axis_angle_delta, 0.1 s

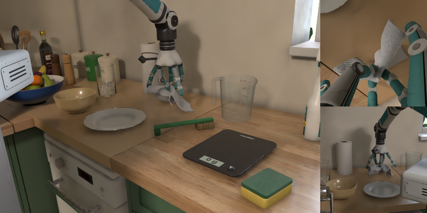R 606 -433 84, 0 0 -100, 65 -76 0, 10, tips 0 -2 144, 89 -29 145, 10 16 146, -13 13 143, -100 -32 140. Camera -507 -408 390, 95 1 -32, -1 -100 -5

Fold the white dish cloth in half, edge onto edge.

position: 0.3 -0.3 -0.1; rotation: -0.34 -0.52 0.78 0.3; gripper: 1.1; thumb: 0.0 2.6 -2.3; index: 0.0 0.0 0.0; middle: -1.7 -2.5 -2.0; ring: 1.6 -1.7 -1.5; little: 0.0 0.0 0.0
